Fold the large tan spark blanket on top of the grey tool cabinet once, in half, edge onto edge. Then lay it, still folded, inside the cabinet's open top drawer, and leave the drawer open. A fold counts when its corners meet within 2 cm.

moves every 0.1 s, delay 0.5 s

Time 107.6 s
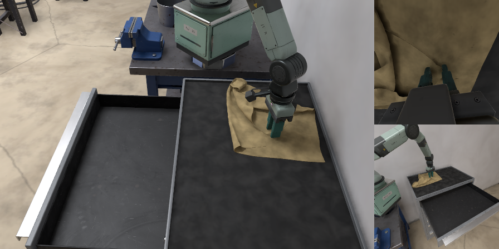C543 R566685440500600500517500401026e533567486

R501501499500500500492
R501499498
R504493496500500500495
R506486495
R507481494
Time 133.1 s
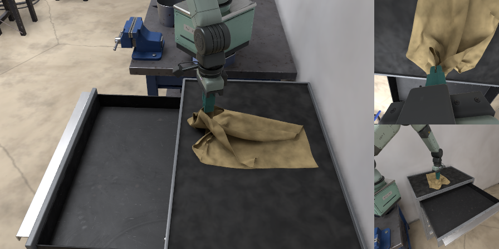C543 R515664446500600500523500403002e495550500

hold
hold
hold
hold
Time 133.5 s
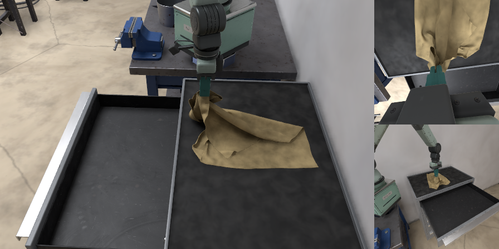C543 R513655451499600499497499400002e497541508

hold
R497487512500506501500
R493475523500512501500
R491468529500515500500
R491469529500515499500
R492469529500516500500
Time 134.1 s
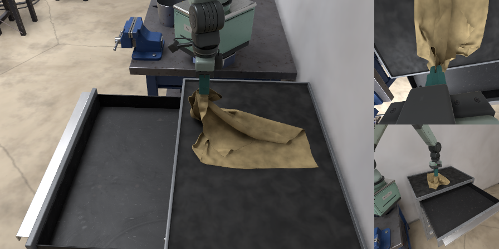C543 R513654451500600500495500400002e497540509

R492469528501516500500
R492469528501515500500
R492471525501514500500
R495481516500509500500
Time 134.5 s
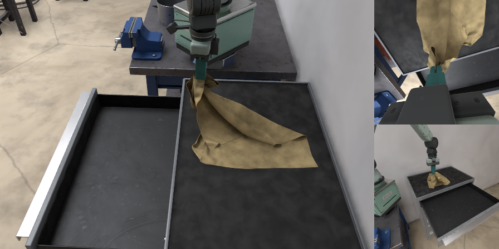C543 R510645460500600500480500402002e498532518

R498494506
R499500501
hold
hold
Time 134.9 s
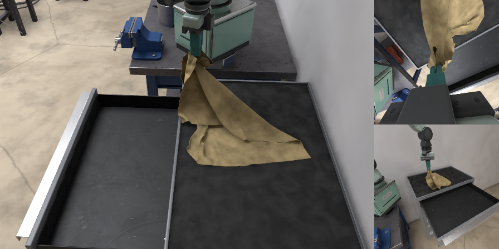C543 R507634470500600500461500408002e503523534

hold
hold
hold
hold
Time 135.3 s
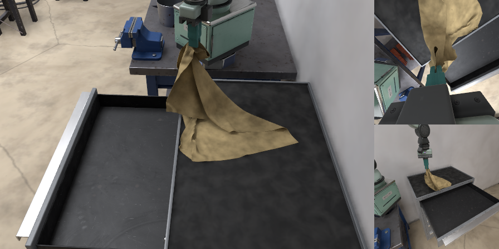C543 R505629474500600500454500411002e505520539

hold
R518502500500494500500
R536505501500488500500
R545506501500485500500
R544506501500484500500
R542510503500483500500
R538515507500482500500e503504488
R528522513500481499500
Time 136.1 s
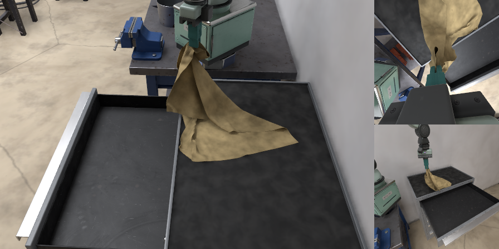C543 R507629474500600500456500410002e506520539

R517528517500481499500
R508534521500480500500
R501536523500480500500
R493536523500481500500
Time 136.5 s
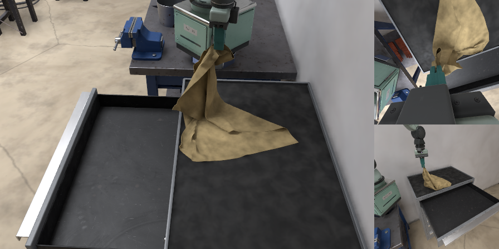C543 R523631475499600500475500403002e510520536

R487535520500484500500
R482534518500485500500
R479533516500487500500
R477533516500487500500
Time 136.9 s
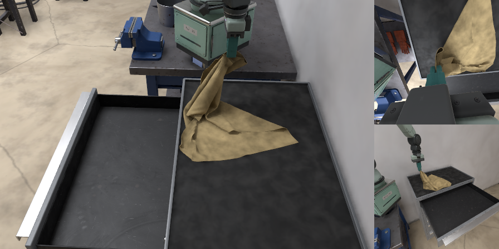C543 R534643482500600500505500400002e510523530

R477532516500487500500
R479530514500489500500
R481530511500491500500
R485529507499493501500
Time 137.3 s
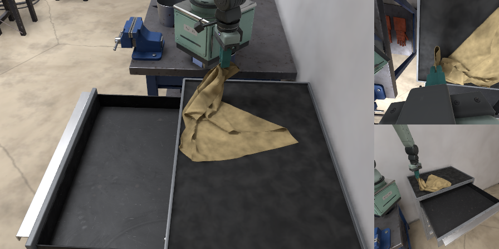C543 R529658490500600500530500404002e508527523

R487526504499494501500
R492515501
hold
hold
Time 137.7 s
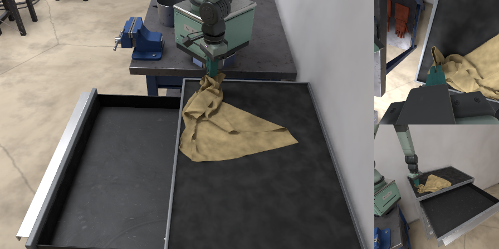C543 R520672497501600500546500411002e509533513

R500500500
hold
R500500500500500500524
R500499500
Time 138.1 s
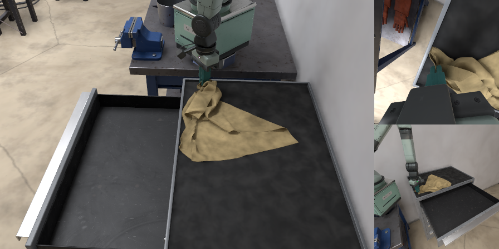C543 R515682499500600500553500415002e525542502

R500498500
R500498500
R501494500
R501484500501500500500
R500474499
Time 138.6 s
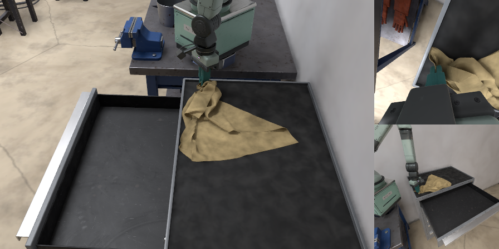C543 R515682499500600500553500415002e525542502

R498469496e443477538
R498472492499502500500e460484532
R498480484500507500500e473493520
R497489476500513500500
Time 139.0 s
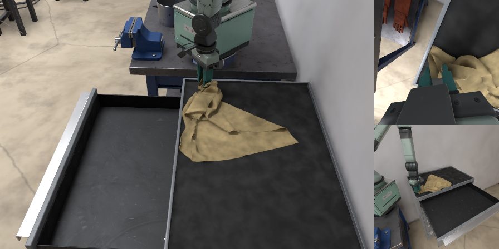C543 R515680499500600500553500415026e524541504

R497496470500516499500
R496500467500517499500
R496501465500517500500
R496501465500518500500
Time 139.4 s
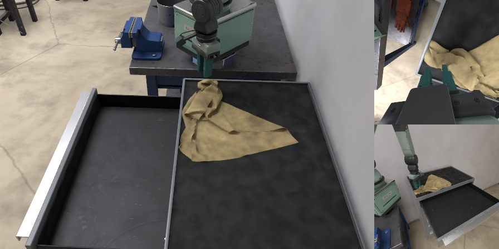C543 R515668497499600499551500414026e504532517

R495501464500518500500
R495501465500517500500
R496500464500517500500
R497500470500515500500
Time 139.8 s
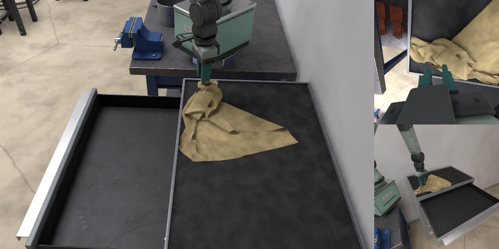C543 R513666486500600500534500406026e497534517

R498501484
R499501495499503501500
hold
R500499500500500500500
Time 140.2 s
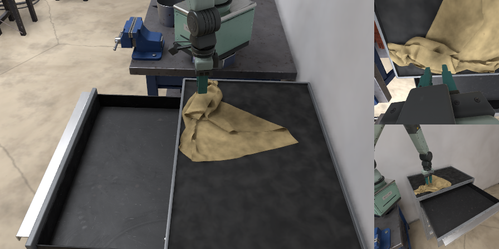C543 R512667471500600500509500400026e495539511

hold
R500500500
R500501500500507500504
R500501500500526500500
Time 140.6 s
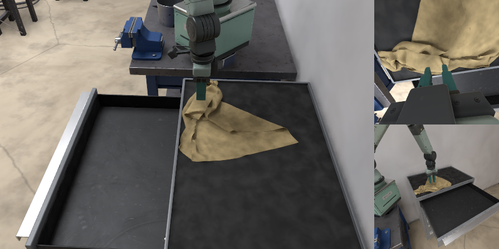C543 R511667463500600500495500400026e495542508

R500500500500542500500
R499499500500549500500
R499499500500550500500
R500500500500550500500
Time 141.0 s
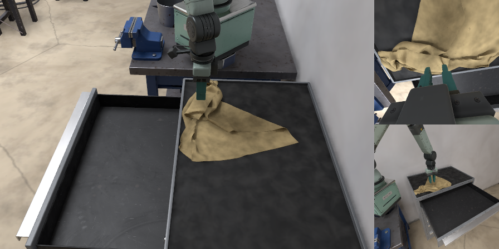C543 R511667463500600500494500400026e495541508

R500500500500550500500
R500500500500551500500
R500500500500551500500
R500500500500550500500
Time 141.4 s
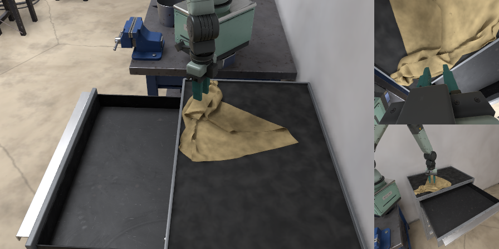C543 R511667463500600500447500415030e501540508

R500500500500550500500e515500498
R500500500500550500500e515500498
R500500500501551500500e516501498
R500500500501551500500e517501498
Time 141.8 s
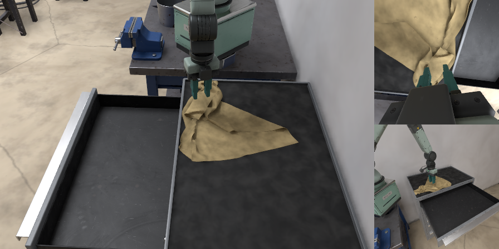C543 R510667463500600500402500480030e508539507

R499503498500545500500
R498510494500533500500
R497517490500523500500
R496521488500518500500
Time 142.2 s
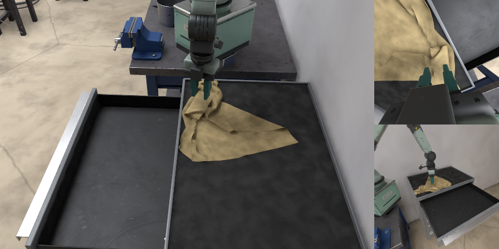C543 R510667463500600500409500541030e515538506

R496520490500514500500
R498519494500508500500
R499519497499504500500
R500518499
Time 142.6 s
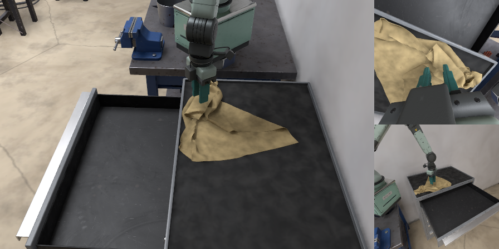C543 R509670462501600501454500589030e521540504

R500515500500500500500
R500509500
hold
hold
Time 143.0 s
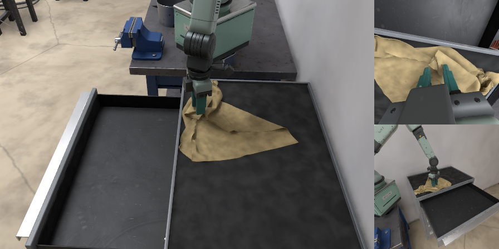C543 R508678459501600501470500595030e521548497

hold
hold
R501500500500500500490
R501500501500500500490
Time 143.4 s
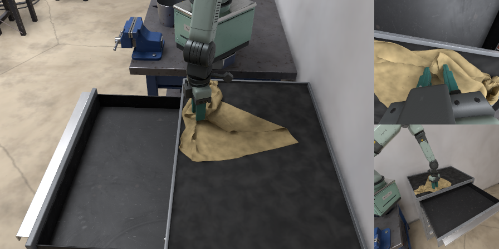C543 R508683459501600500470500596030e520552494

R502500501500500500490
R502500501500500500490
R502500500500500500490
R502498500500500500495
R504490501500500500495
R506482503
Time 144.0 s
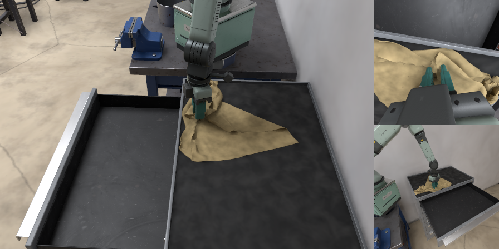C543 R509683459501600500470500596020e521552494

R508477503
R508478502
R505486501
hold
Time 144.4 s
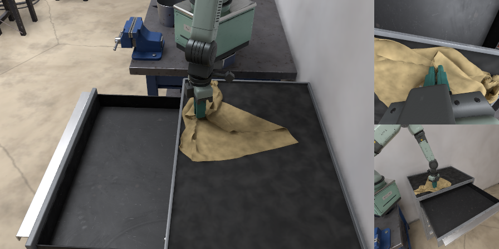C543 R510682459501600500470500595003e521551494

hold
hold
hold
hold
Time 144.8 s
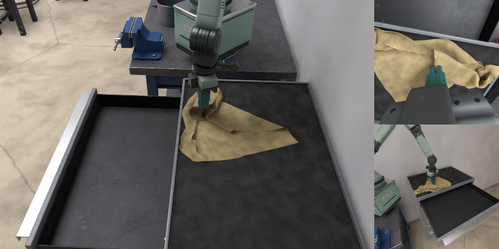C543 R512674460501600500470500595003e524545499

R507491502500492500500
R513481504500485500500
R517476504500481500500
R516477503500481500500
R516479504500481500500
R517479505500481500500
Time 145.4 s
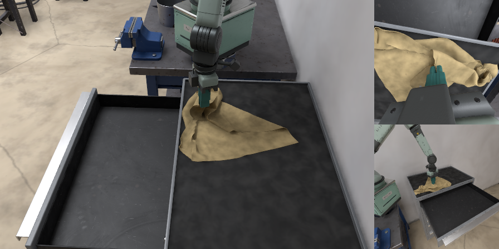C543 R513673460501600500470500595003e525544500

R518479506500481500500
R518482506500481500500
R518485507500481500500
R519486508500481500500
